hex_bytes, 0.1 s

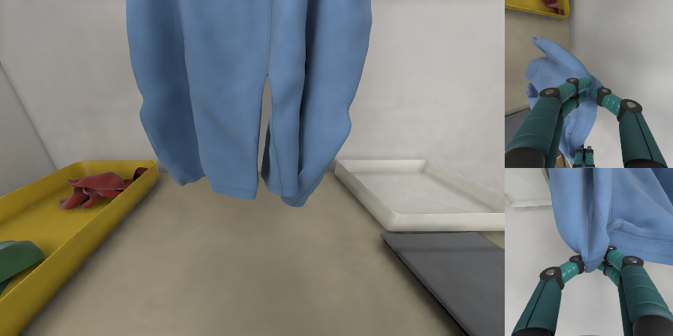R 75 -250 316, 0 78 62, -100 0 -1, 0, tips 0 -5 146, 12 11 147, -12 11 147. L -111 -255 316, 0 79 62, 1 -62 79, 0, tips 0 8 145, 12 -4 146, -12 -3 146. Base. Head 0 26. Camera 293, 0 44 90, 100 0 0

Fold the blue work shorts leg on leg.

79281A77580079D801FFF80080080080080080080080080081B86577879D8067F6FFF800800800800800800800800800800800800800800
